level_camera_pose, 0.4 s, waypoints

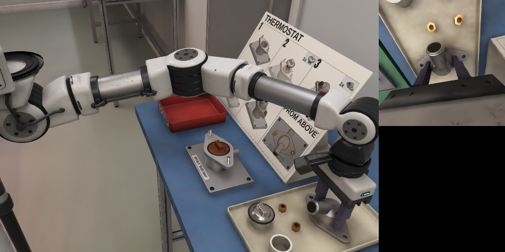R 287 539 456, 0 100 0, -33 0 95, 52. Camera 568, 0 58 81, 100 0 0
R572635364500600500467500595052

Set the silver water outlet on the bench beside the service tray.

R572635364500600500467500595064
